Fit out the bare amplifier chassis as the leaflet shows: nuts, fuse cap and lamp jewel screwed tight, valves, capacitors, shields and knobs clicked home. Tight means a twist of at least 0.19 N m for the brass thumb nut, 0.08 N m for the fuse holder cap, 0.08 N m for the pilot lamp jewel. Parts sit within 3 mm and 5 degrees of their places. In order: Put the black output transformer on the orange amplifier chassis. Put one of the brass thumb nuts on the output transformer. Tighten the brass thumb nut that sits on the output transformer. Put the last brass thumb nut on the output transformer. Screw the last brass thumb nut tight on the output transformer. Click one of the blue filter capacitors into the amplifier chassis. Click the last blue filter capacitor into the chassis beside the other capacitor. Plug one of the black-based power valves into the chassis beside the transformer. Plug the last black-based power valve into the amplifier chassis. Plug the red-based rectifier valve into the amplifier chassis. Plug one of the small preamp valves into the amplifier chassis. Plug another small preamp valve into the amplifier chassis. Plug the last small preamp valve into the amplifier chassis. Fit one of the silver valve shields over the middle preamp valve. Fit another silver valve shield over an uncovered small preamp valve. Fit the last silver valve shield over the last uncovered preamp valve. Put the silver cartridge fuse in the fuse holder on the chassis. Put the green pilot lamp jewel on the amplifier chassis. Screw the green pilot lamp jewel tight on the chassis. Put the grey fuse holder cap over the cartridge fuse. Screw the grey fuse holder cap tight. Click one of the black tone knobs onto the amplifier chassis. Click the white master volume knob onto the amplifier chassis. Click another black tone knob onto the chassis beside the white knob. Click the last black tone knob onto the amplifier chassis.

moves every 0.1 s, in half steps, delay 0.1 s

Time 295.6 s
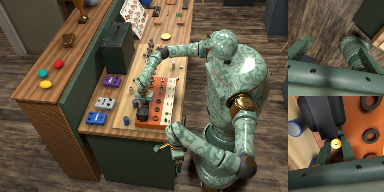C547 R481804502500600499595499469024e513746567 L518764387499600500491500600110e580732359

R498500498500622500500
R498500498500622500500
R498500498498622500500
R498498500500622502500
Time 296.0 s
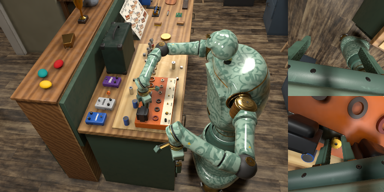C547 R480804502500600499535499406024e513740567 L518764387499600500491500600110e580732359

R498498500500622502500
R498498500500622502500
R498498500500614500500
R498498500500574500500
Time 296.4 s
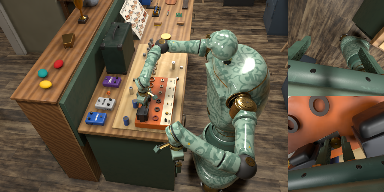C547 R480804503499600500449499414024e513733566 L518764387499600500491500600110e580732359

R498498500500528502500
hold
hold
R498498500500448502515
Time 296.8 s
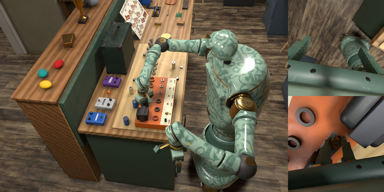C547 R480804503499600500423499436024e513731565 L518764387499600500491500600110e580732359

R498498500500398500508
R500500500500378500500
R500500502500376500500
R500500500500376500500
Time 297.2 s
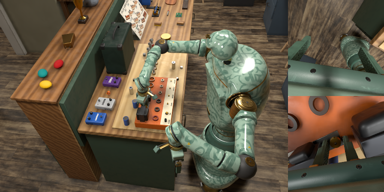C547 R480804502500600499471499404032e513735566 L518764387499600500491500600110e580732359

R500500500500380500500
R502500500500378500500
R502500500500378500500
R502500500500378500500
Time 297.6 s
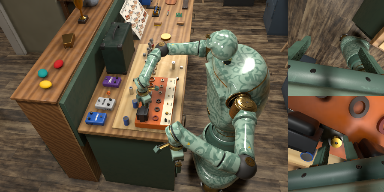C547 R480804502500600499557499418032e513742567 L518764387499600500491500600110e580732359

R502500500500380502500
R502498500500376502500
R500498500500378500500
R500500500500378500500
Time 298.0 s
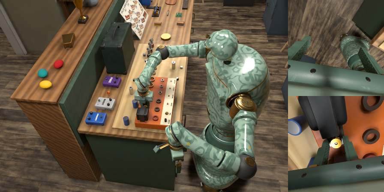C547 R481804502501600499600499493032e514748567 L518764387499600500491500600110e580732359

R500500500500380500500e505534495
R502500500500376500500
R502500500500376500500
R502500500500380502500
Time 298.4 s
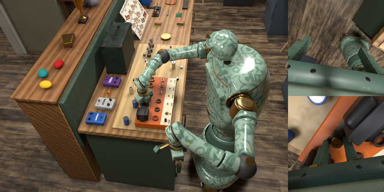C547 R481804502501600500567499574032e514755566 L518764387499600500491500600110e580732359

R502500502500378500500
R500498500500378500500
R500498500500378500500
R500498500500378500500e508534488
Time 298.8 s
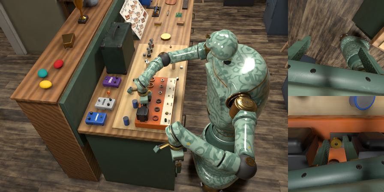C547 R481804503501600501484499599032e516760564 L518764387499600500491500600110e580732359

R502500500500378500500
R502500500500376500500
R500498502498394502480
R502500502498478500500
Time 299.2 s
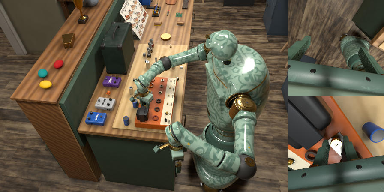C547 R480804503500600501413499549032e517766562 L518764387499600500491500600110e580732359

R500502502500568500500
R500502502502614500500
R502502502502622500500e493474509
R502502502500626500500
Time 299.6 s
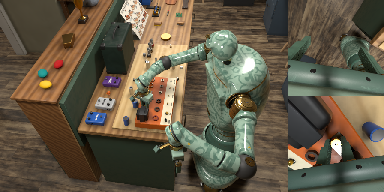C547 R481804503500600501427499568022e517764563 L518764387499600500491500600110e580732359

R502502500500624500500
R504502499500624500500
R504502499500622498500
R504502499500624498500
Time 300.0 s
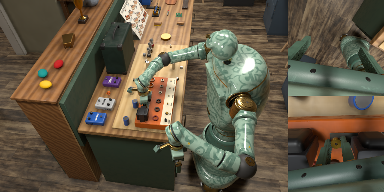C547 R481804503500600501509499600022e515758565 L518764387499600500491500600110e580732359

R504502497500624498500
R504500497500624498500
R501500496500624500500e496478503
R501500496500624500500
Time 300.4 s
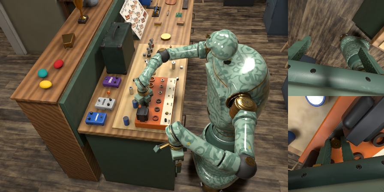C547 R481804503501600500583499555022e514752567 L518764387499600500491500600110e580732359

R501502496498622500500
R501502496498624500500
R499502496498624500500
R499502496498624500500
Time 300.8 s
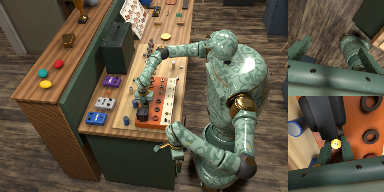C547 R481804502500600500595499469022e513747567 L518764387499600500491500600110e580732359

R497502496498624500500
R497502496498622500500
R497502496500622500500
R495502497500622500500
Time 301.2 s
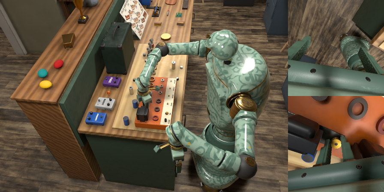C547 R481804502500600499535499406022e513740567 L518764387499600500491500600110e580732359

R496502499500624502500
R496502499500626502500
R496502499500616502500
R496502501500572502500
